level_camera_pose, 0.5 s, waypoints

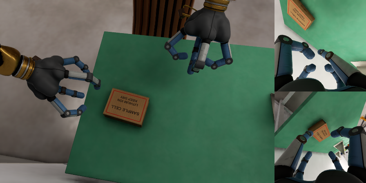R -192 547 228, 59 81 -1, 81 -59 -1, 87, tips 0 -48 191, 59 0 169, 0 59 170, -59 0 169. L 156 504 279, -19 82 -55, 20 58 79, 14, tips 0 0 178, 34 0 132, 0 -34 132, -34 0 132. Base. Camera 708, -3 93 38, 100 3 0
R452637307559581499581441499087t500500500i500500500m500500500r500500500 L539626320481582445520558579014t500500500i500500500m500500500r500500500 B500500500

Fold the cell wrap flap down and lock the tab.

R452637307559581499581441499195t500439488i551500509m500551510r449500510 Li501500500
